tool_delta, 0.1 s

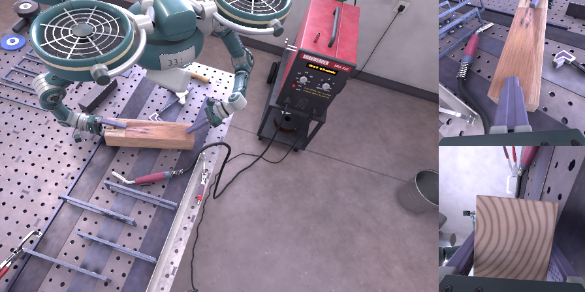R -277 1005 631, 98 9 -15, -9 100 -1, 74. L -15 978 640, -78 57 -27, -33 0 94, 0. Camera 1071, 9 86 50, 99 -11 0

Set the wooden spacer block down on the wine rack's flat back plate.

R499500504498500499490 L492498499500499500501
